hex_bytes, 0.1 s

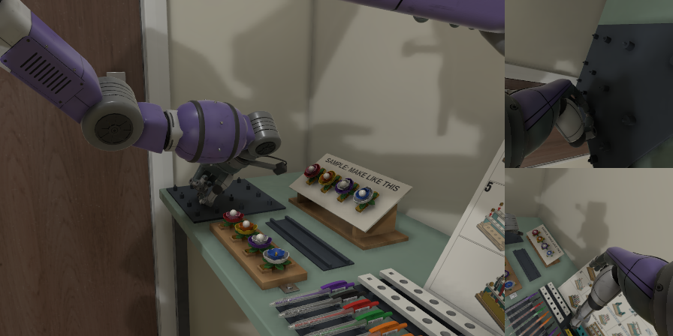R 192 -33 467, 0 100 0, 65 0 76, 96, tips 15 -12 123, 21 106 124, 4 106 125, -13 107 122. L -112 337 906, -53 82 -22, 38 0 -93, 1, tips 18 -34 106, 19 -57 108, 7 -44 71, -10 -40 63. Base. Camera 339, 0 27 96, 100 -1 0

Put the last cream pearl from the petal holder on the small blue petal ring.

800800800800800800000800800800800800800800800800800800800800800800800800800FFF8008008008008008008008007F48008007F4800800800
